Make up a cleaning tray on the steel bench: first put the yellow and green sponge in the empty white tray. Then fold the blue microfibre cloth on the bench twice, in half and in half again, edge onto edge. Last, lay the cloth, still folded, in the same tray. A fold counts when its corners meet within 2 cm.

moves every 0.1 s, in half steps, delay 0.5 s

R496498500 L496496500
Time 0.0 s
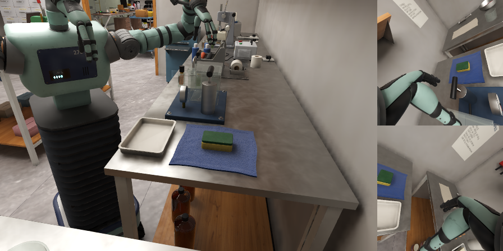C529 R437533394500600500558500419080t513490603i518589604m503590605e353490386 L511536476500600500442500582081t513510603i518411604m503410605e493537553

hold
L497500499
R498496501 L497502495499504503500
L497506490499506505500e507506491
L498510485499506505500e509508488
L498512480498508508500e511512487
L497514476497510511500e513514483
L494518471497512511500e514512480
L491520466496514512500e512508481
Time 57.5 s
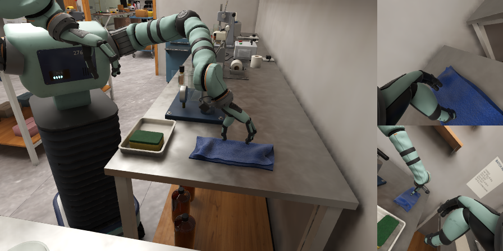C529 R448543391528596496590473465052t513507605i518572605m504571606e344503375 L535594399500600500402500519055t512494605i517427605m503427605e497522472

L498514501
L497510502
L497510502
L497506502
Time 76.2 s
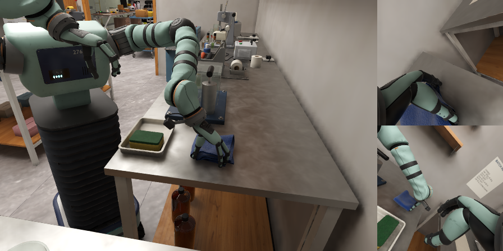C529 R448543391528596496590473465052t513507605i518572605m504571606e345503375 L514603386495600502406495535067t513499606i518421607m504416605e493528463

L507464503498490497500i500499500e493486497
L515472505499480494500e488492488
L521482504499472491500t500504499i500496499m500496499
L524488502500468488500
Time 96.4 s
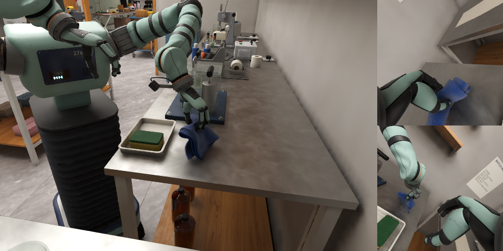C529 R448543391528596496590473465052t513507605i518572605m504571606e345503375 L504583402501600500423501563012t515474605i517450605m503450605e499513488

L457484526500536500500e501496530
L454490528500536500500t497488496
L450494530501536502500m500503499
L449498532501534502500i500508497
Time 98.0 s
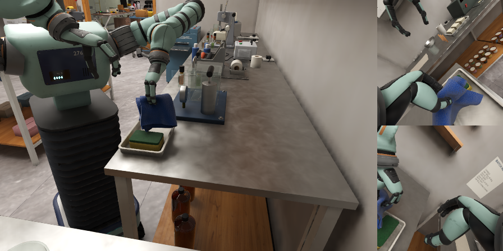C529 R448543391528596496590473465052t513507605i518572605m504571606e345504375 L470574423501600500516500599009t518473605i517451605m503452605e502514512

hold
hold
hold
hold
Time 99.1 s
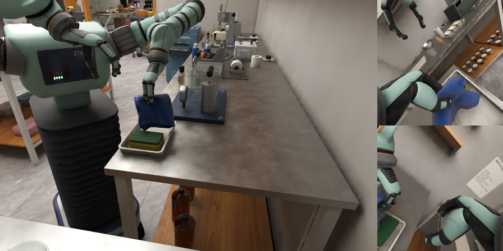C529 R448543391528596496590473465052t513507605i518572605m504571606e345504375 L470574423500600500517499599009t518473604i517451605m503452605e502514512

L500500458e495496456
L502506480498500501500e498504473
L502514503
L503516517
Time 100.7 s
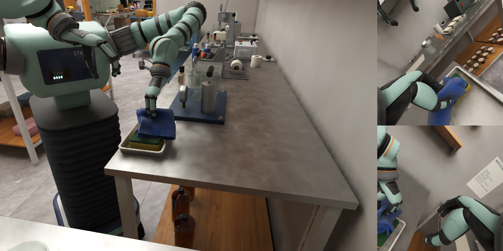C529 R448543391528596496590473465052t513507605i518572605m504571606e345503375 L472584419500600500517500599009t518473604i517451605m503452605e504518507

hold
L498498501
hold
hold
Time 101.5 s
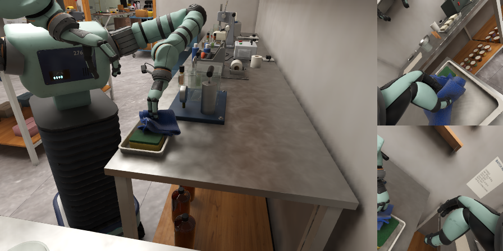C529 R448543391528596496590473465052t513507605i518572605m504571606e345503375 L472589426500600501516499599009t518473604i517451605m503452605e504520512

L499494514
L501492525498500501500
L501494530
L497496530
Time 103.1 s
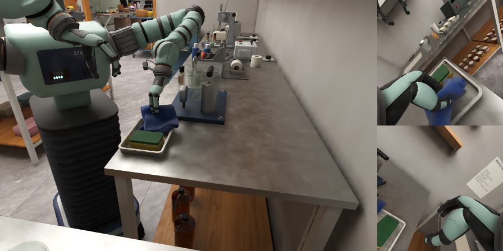C529 R448543391528596496590473465052t513507605i518572605m504571606e345503375 L472589435499600500516500599009t518473604i517451605m503452605e503521522

L496508505500514500500
L498510504500512500500
L499512505502510499500
L499510505502508499500
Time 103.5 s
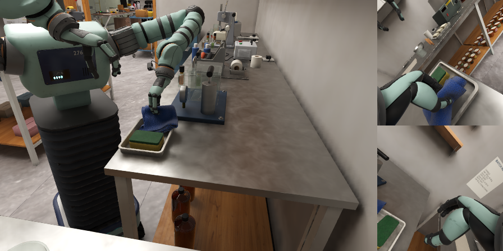C529 R448543391528596496590473465052t513507605i518572605m504571606e345503375 L472590436500600500534500594009t519473604i517451605m503452605e503521523

L498508504500508500500t495489497
L497504502
hold
hold
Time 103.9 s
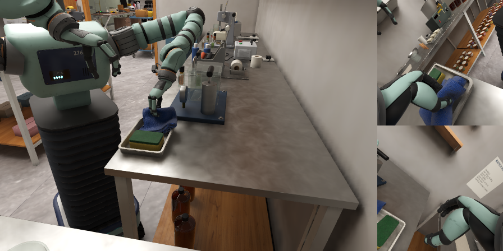C529 R448543391528596496590473465052t513507605i518572605m504571606e345503375 L472593437500600500544500590009t519473604i517451605m503452605e503523522

hold
hold
R497514514504498502500t500494500i500506500m500507500
R494532529508494502500t500488500i500512500m500512500
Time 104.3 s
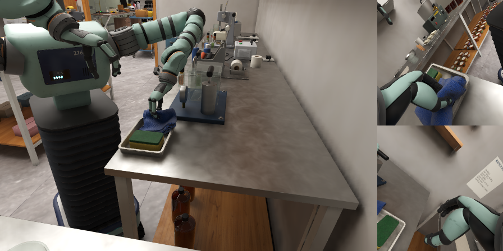C529 R448543391528596496590473465052t513507605i518572605m504571606e345503375 L472594437500600500546500589008t519473605i517451605m503452605e504523522

R494548541512490504500t500484499i500513500m500517500 L498498501500502500500
R492558549515488505500t500488498i500510499
R492564553517488506500i500506498
R492566556517488506500m500503499
R491566555517488506500
R492566556517488506500
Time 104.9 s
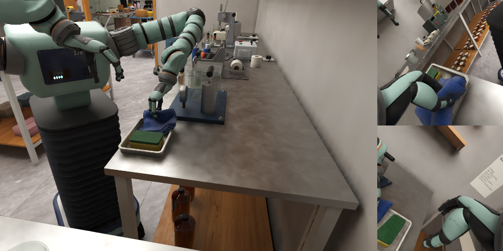C529 R448550396526597503592477467074t513496605i518583606m503582606e347506373 L472594437500600500546500589008t519473605i517451605m503452605e504523522

R493566555517488506500
R494564552516488507500
R494556545512490504500
R496548540510492501500
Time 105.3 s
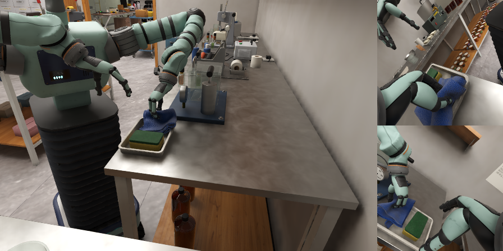C529 R446565409520596517595485473080t513490603i518586605m503590605e351514370 L472594437500600500546500589008t519473605i517451605m503452605e504523522

R496540533505496501500
R499534529
R500534528
R501532525
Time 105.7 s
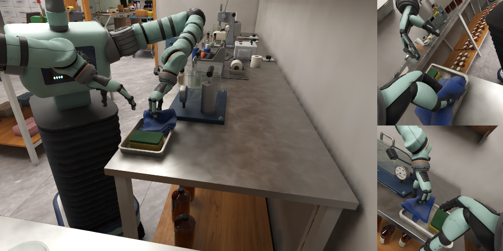C529 R445580421514594530598492480080t513490603i518586605m503590605e358524368 L472594437500600500546500589008t519473605i517451605m503452605e504523522

R502528522
R500524519
R497514511
R498502504
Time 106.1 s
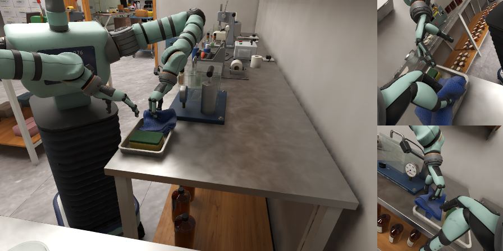C529 R446589428512594532598493482080t513490603i518586605m503590605e364532368 L472594437500600500546500589008t519473605i517451605m503452605e504523522

hold
hold
hold
hold
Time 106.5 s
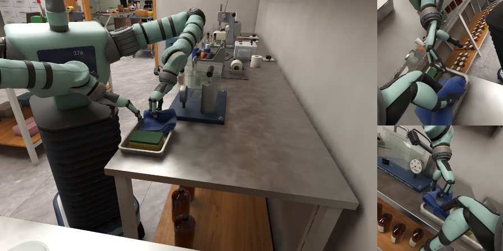C529 R446595431513594532598493482080t513490603i518586605m503590605e368537369 L472594437500600500546500589008t519473605i517451605m503452605e504523522

R499506505501502502500
R499512510501504502500
R497514511501506502500
R497516511501506502500
R499514510501506502500
R499512505
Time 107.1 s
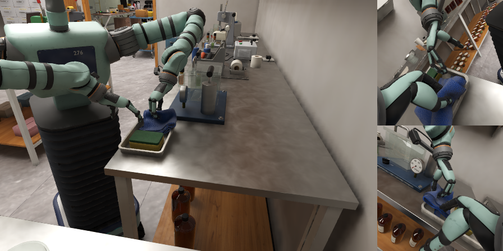C529 R446596432512594533598494481080t513490603i518586605m503590605e368537369 L472594437500600500546500589008t519473605i517451605m503452605e504523522

R498510504
R497508502
R498506501
R498506501
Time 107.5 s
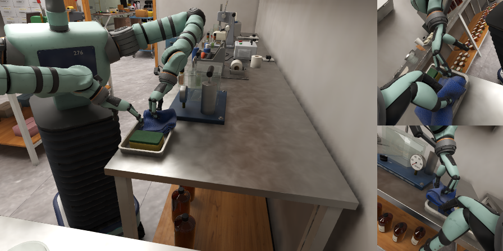C529 R447599434512594533597496477080t513490603i518586605m503590605e371540370 L472594437500600500546500589008t519473605i517451605m503452605e504523522

hold
hold
hold
hold
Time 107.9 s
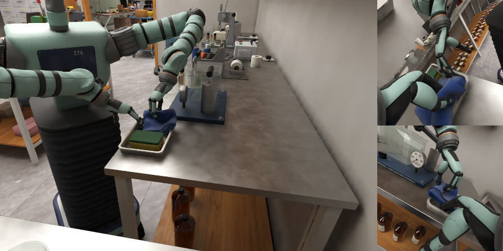C529 R447602434512594533597496476080t513490603i518586605m503590605e372543371 L472594437500600500546500589008t519473605i517451605m503452605e504523522

hold
hold
Rm500499501
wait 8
Rm499499499
hold
hold
hold
hold
hold
Rm500500501
hold
hold
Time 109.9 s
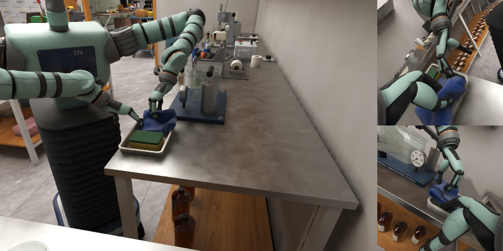C529 R447602434512594533597496476080t513490603i518588605m503589605e372543371 L472594437500600500546500589008t519473605i517451605m503452605e504523522

R498500501
R498504501
hold
hold
Rm500501500
hold
hold
Rm499500500
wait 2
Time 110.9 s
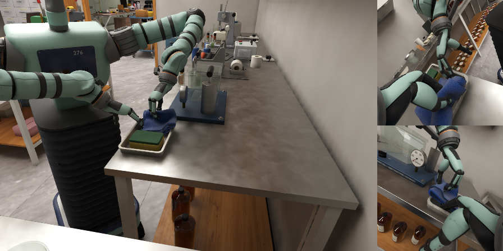C529 R447603434513594532597495476080t513490603i518588605m504590605e372544371 L472594437500600500546500589008t519473605i517451605m503452605e504523522

Rm499499501
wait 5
Rm499498500
hold
hold
Rm498498501
hold
hold
hold
hold
R496500498 L497498499
R494500494 L496500498
R495500491m499497500 L496500498
R496500489 L496502498
R496500489 L496502498
R496502489 L496502498
R495500487m499499501 L496502498
R495500487m499500501 L498504497
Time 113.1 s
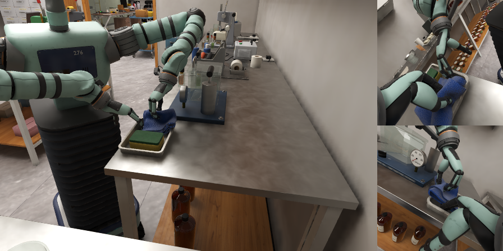C529 R447603434513594533597495476080t513490603i518588605m503590605e371543370 L472595437500600500546500589008t519473605i517451605m503452605e504523521

R495500487 L498504497e501496486
R496502489 L496502498
R495502491 L496500498499500498500
R496500493
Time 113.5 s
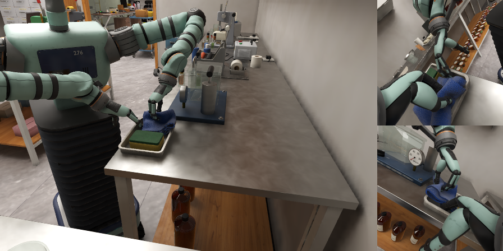C529 R446603431513594533597495477080t513490603i518588605m504588605e369543369 L472596436500600500546500589008t519473605i517451605m503452605e504524520

Rm498499500 L497498499
hold
hold
R496500500m498499500
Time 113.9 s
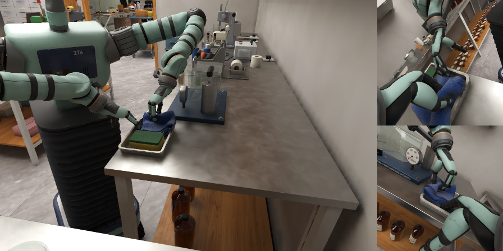C529 R446603428513594533597495477080t513490603i518588605m504589606e367543368 L472597435500600500546500589008t519473605i517451605m503452605e504523519

hold
Rm498499500 L496498500
hold
hold
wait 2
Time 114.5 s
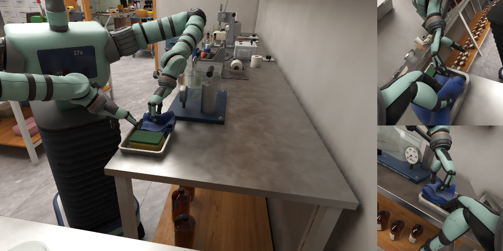C529 R446603428513594532597495477080t513490603i518588605m503590605e366542368 L472597435500600500546500589008t519473605i517451605m503452605e504523519

hold
Rm499499501
hold
hold
Rm499498501
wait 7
Rm500498500
hold
hold
hold
L496496500
hold
hold
hold
hold
hold
hold
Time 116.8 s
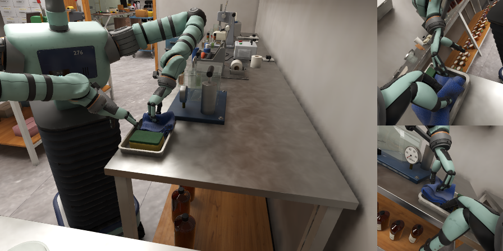C529 R446603428513594532597495476080t513490603i518588605m504590605e366542368 L472597435500600500546500589008t519473605i517451605m503452605e504523518

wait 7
Rm499499501
hold
hold
hold
hold
hold
hold
Rm499498500
hold
hold
hold
hold
hold
hold
R497500499497500502500
R496500498490500503500m499499500
R496502498488500503500
R498502497488500503500
R497500495488502503500
R495500496490502503500m498499501
R495496499495500503500
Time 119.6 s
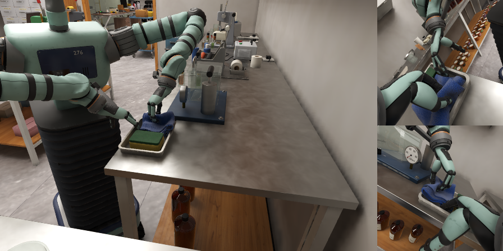C529 R446603427512595530597495477080t513490603i518588605m504589605e367541369 L472597435500600500546500589008t519473605i517451605m503452605e504523518

R496490500
R494480501
R494470501
R492462498m501501500
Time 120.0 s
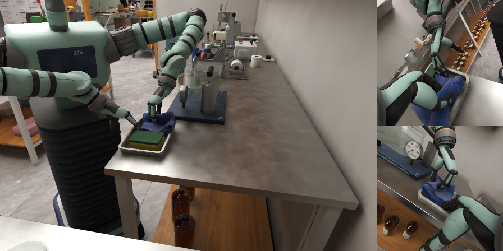C529 R445603426511597521597494477080t513490603i518588605m504590605e370538370 L472597435500600500546500589008t519473605i517451605m503452605e504523518

R491458493
R490458483 L496498500500502500500
R489460474 L494498501
R488466468 L491498501500504500500
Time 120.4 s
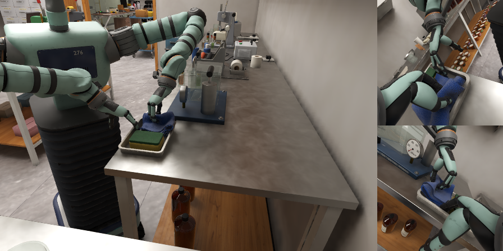C529 R445600426510597520597495477080t513490603i518588605m502589606e369535370 L472597435500600500546500589008t519473605i517451605m503452605e504523518

R488472465 L491498501
R490482468 L491498501500504500500
R493490476 L491498501500506500500
R495494487 L493500500
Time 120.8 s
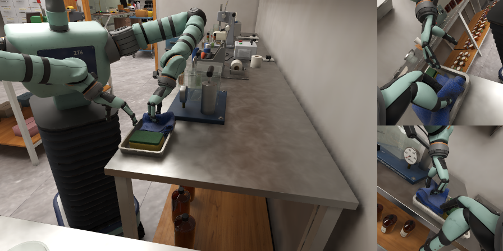C529 R443592423510597520597495477080t513490603i518588605m503590606e364528369 L471597435500600500547500588008t519473605i517451605m503452605e504523518

R497496495 L494498501
L495498503500502500500
R497498499
hold
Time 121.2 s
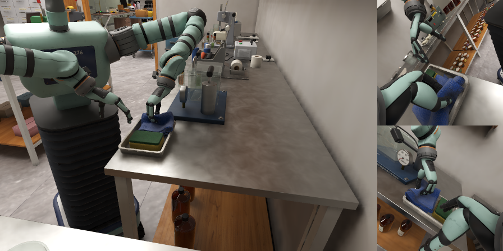C529 R442587416510597520597495477080t513490603i518588605m503590606e357525368 L470597435500600500549500587008t519473605i517451605m503452605e505523518

hold
hold
hold
hold
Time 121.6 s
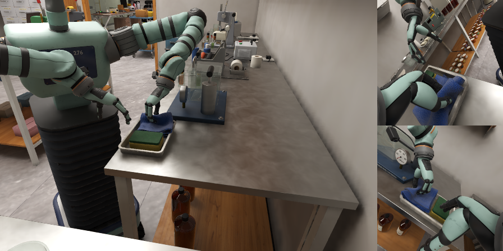C529 R441587414510597520597495477080t513490603i518588605m503590606e357525368 L469598435500600500551500586008t519473605i517451605m503452605e505523517

L496496500500504500500
L496496500500508500500
L496498500500512500500
L496498500500512500500
L496496500499512498500
L496496500499510498500
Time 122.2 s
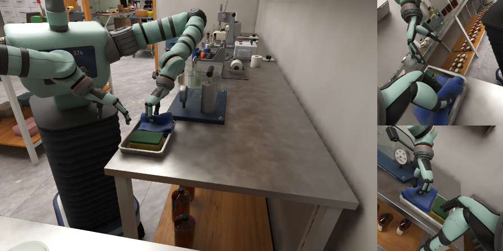C529 R441587414510597520597495477080t513490603i518588605m503590606e357525368 L469598435500600500552500585008t519473605i517451605m503452605e505523517

L497498502500506500500
L497498502i500508497
hold
hold
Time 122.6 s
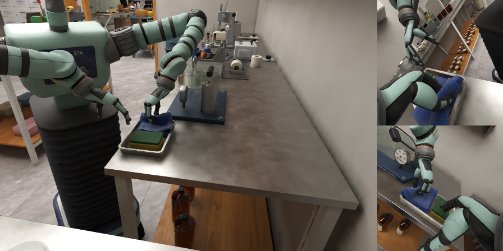C529 R441587414510597520597495477080t513490603i518588605m503590606e357525368 L469598435500600499559500581008t520472605i517451605m503453605e505524516

hold
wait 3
L498494504
L497494507
L497494507
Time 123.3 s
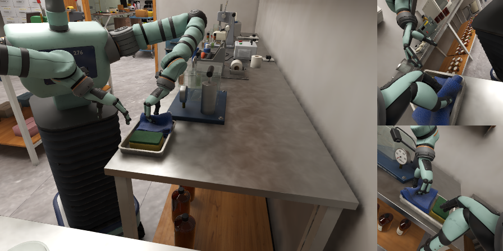C529 R441587414510597520597495477080t513490603i518588605m503590606e357525368 L469598435500600499561501579008t520472605i517451605m503453605e505524516

L497494507
L497494507
L497496507
hold
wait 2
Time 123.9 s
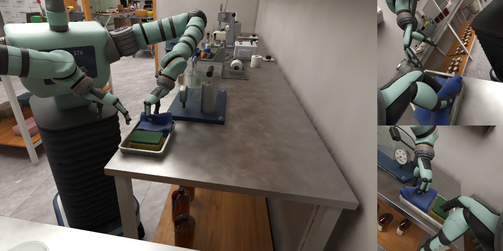C529 R441587414510597520597495477080t513490603i518588605m503590606e357525368 L469597436500600499561501579008t520472605i517451605m503453605e505524518

hold
hold
hold
Lt492503500
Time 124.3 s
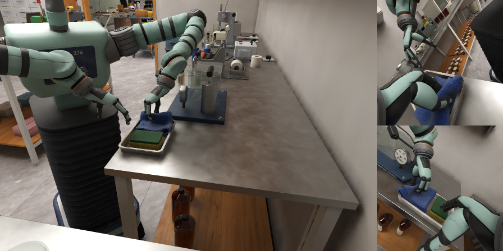C529 R441587414510597520597495477080t513490603i518588605m503590606e357525368 L469597437500600499561501579008t520472605i517451605m503453605e505524519

Lt492508501
Lt492508500
Lt494509500
Lt495508500i500504499
Lt496509500
Lt497508499
Lt498506499
hold
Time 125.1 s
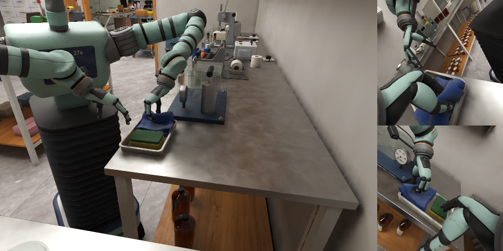C529 R441587414510597520597495477080t513490603i518588605m503590606e357525368 L469597437500600499561501579015t513483605i517456603m503454604e505524519

hold
hold
hold
hold
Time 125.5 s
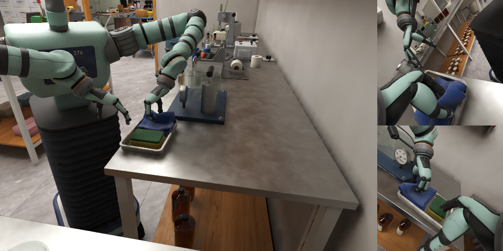C529 R441587414510597520597495477080t513490603i518588605m503590606e357525368 L469597437500600499561500579023t510493605i517459603m503454604e505524519

Lt501496500i500497500m500498500
L497494499t504490500i501475502m500484501
L496490498t503496500i500465501m500482502
L496488498i500472501m500480501
L496486498t501502500i500490500
L495482496i500502501
L497478495
L497474495i500503500
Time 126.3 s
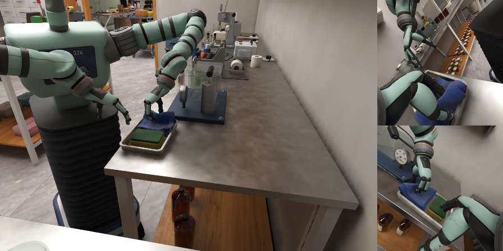C529 R441587414510597520597495477080t513490603i518588605m503590606e357525368 L469596437500600499561501579030t511489605i518447605m503447604e505524519

L497472495
L497468495
L495462496
L496452498
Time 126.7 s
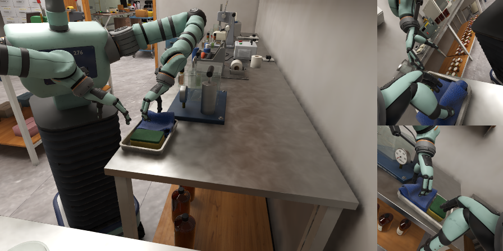C529 R441587414510597520597495477080t513490603i518588605m503590606e357525368 L468594436500600499561500579047t513490605i518430605m503431605e504523519

L497446499
L497452499
L497462499
L497478499
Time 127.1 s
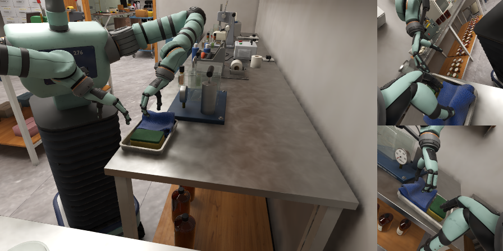C529 R441587414510597520597495477080t513490603i518588605m503590606e357525368 L468587435500600499561500579046t513490605i518432605m503431605e504521519

hold
hold
hold
L496496500
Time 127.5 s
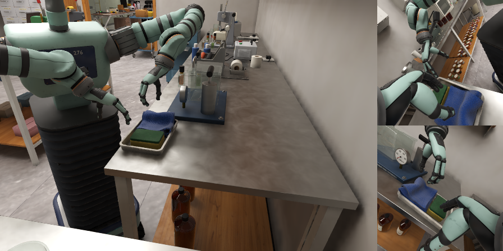C529 R441587414510597520597495477080t513490603i518588605m503590606e357525368 L468577435500600499561501579046t513490605i518432605m503431605e502519521

hold
hold
hold
hold
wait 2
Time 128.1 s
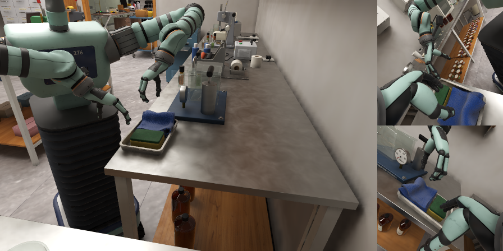C529 R441587414510597520597495477080t513490603i518588605m503590606e357525368 L468576434500600499561500579046t513490605i518432605m503431605e502519521

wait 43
R512496493498500497500
R529494483496500493500
R540492474497500490500
R547492470496502489500
R551492468496502489500
R552492469496500489500e521510504
R550494470495502487500e525510506 Le499494494
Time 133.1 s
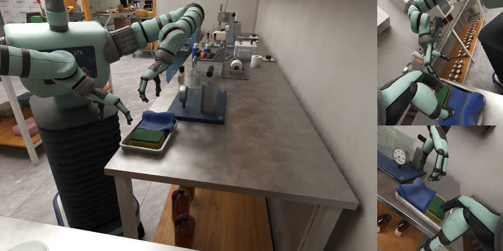C529 R445586412512597519597492477080t513490603i518588605m503590606e358526368 L468576434500600499561500579046t513490605i518432605m503431605e502519521

R547496470496502489500e525514506
R540502474495500491500e521520504
R533508481496500493500
R526512482
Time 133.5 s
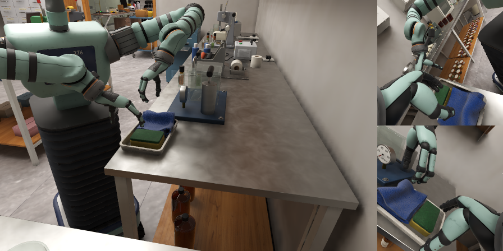C529 R457585405520597516596484477080t513490603i518588605m503590606e362528369 L468576434500600499561500579046t513490605i518432605m503431605e502519521

R521514485
R517514490
R512514493
R507508496
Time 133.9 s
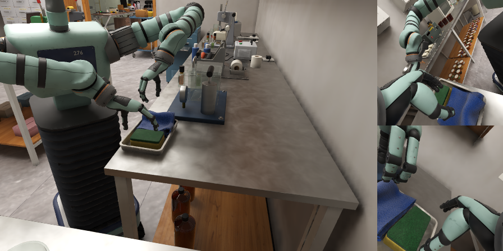C529 R467587399526596513595478477080t513490603i518588605m503590606e367531370 L468576434500600499561501579046t513490605i518432605m503431605e502518521

hold
hold
hold
hold
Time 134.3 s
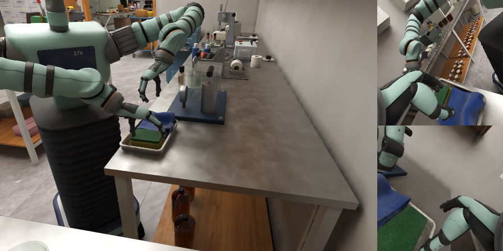C529 R471590396526596513595477477080t513490603i518588605m503590606e370534371 L468576434500600499561500579046t513490605i518432605m503431605e502518521

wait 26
R497506502501500497500
R496516505
R496520505
R497520502
R497518502
